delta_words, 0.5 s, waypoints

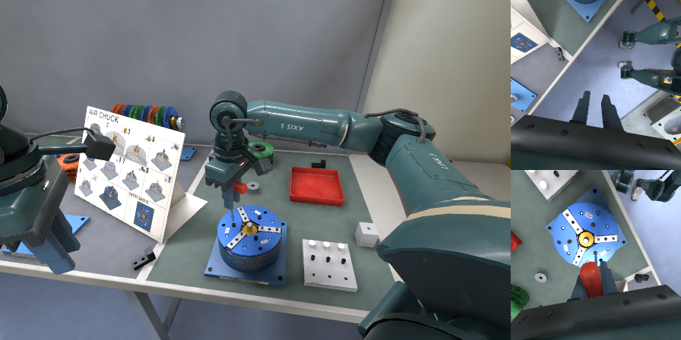R -53 356 398, -3 100 2, -48 0 -88, 17. L -248 262 188, 0 100 0, 37 0 -93, 22. Base. Head -37 34. Camera 521, 0 57 82, 100 0 0

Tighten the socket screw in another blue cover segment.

R right 1 down 18 tipaway 0 close 17 L right 0 B500500500
